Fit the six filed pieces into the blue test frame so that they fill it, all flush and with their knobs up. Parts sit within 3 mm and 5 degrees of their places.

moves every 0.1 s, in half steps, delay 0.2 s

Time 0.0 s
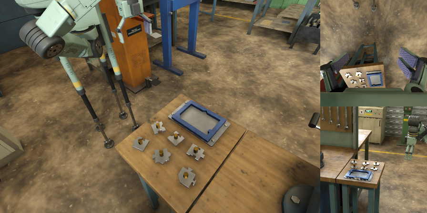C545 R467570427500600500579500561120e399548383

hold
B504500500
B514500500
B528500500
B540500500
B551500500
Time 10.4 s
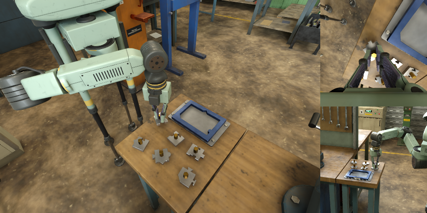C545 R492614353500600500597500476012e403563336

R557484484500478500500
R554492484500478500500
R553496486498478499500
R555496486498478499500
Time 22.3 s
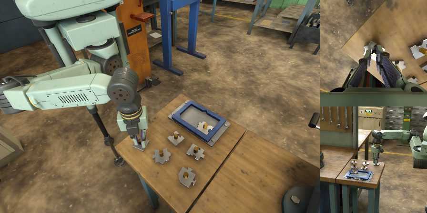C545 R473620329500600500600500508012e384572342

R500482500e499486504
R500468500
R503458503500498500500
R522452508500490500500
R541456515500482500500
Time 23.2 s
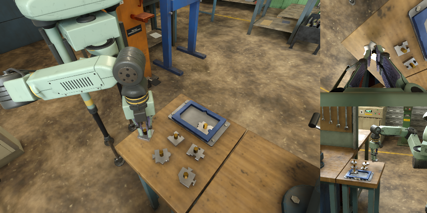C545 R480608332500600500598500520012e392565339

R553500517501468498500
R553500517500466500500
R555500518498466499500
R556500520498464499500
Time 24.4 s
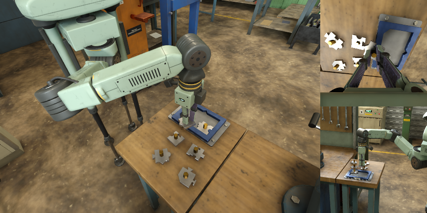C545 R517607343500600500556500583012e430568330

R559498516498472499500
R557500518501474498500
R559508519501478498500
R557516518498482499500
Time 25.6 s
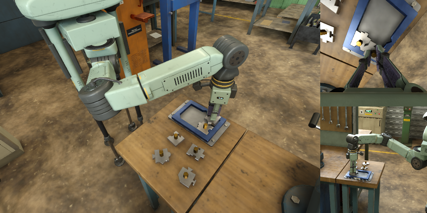C545 R541613350500600500523500597012e454571333

hold
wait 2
R500500500
R500502500
R500502500500498500500
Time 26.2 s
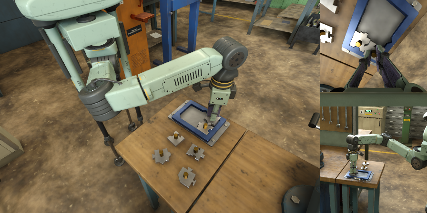C545 R541614351500600500523500597012e454572332

hold
R500500500
R500502500
hold
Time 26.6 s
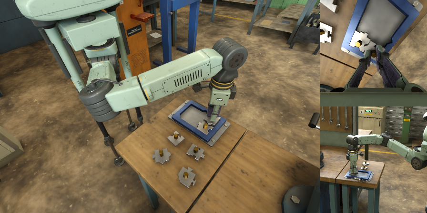C545 R541615351500600500522500598012e454572332

R500500500
R500500500
R501502498
hold
R500500500
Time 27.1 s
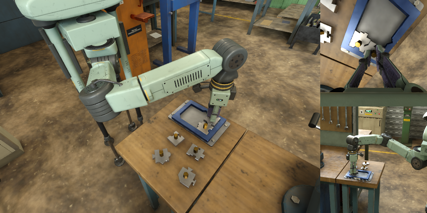C545 R541615351500600500522500598012e454572332

hold
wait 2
R500500500
R500502500
R499504502
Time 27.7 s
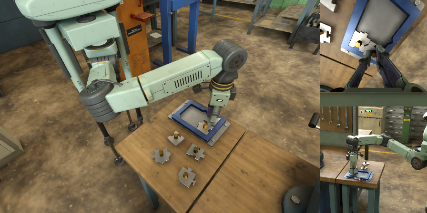C545 R541616350500600500522500598012e454573332

R499504502
R500504500
R500504500
R500504500
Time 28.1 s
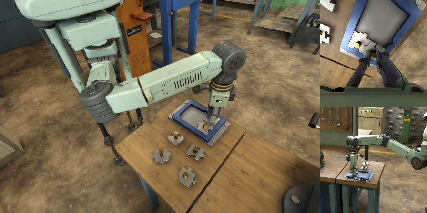C545 R541617351500600500522500598012e454573332

R500502500
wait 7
R500500500
R499500502
hold
hold
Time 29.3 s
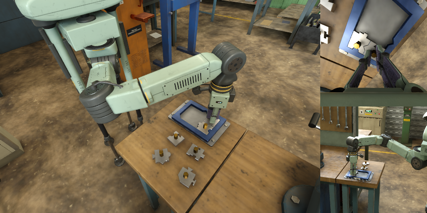C545 R541618351500600500522500598012e454574332

R500500500
hold
hold
hold
R500502500500500500516
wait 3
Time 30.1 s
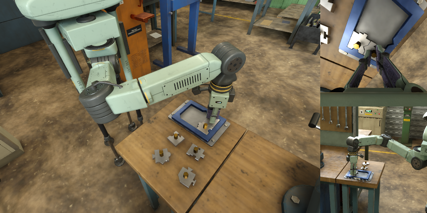C545 R541618351501600500522500598013e454574332

hold
hold
R500494500
R500488500
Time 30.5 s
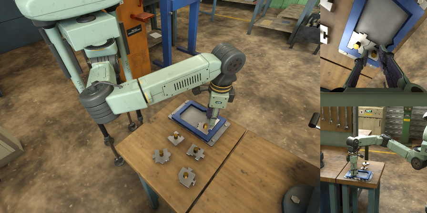C545 R541618351500600500522500598028e454574332

R500480500
R502472501
R503472500
R501482498
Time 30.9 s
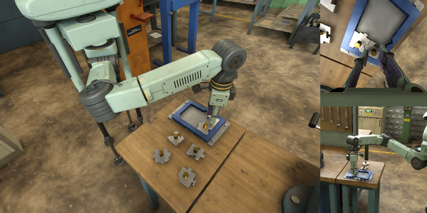C545 R541615351501600500522500598028e454573332

R500490500
hold
R500498500
hold
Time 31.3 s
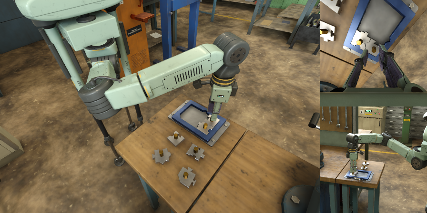C545 R541611351500600500522500598028e455571333

hold
R494498495500506500505
R488496490500514500500
R480492486500524500500
R476490486500532500497e473482499
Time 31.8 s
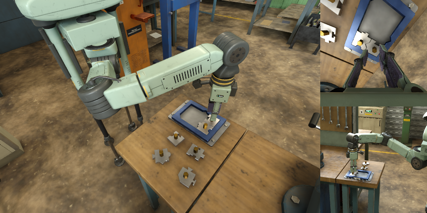C545 R540611350500600500525500597033e454570333

R473492483500536500500
R474496481500538500500
R474498481502536501500
R472502480502536501500
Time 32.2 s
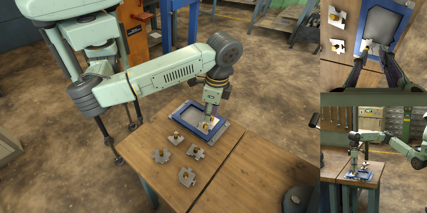C545 R535609347501600500548500588031e448567332

R474502481500536500500
R472500480500536500500
R471498482500536500500
R473498483500536500500
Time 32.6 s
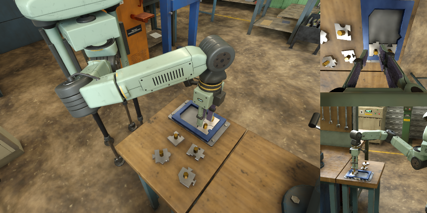C545 R529609342501600500570500571031e442566331

R473498483500536500500
R474498481500536500500
R472498480500536503500
R474500481502536501500
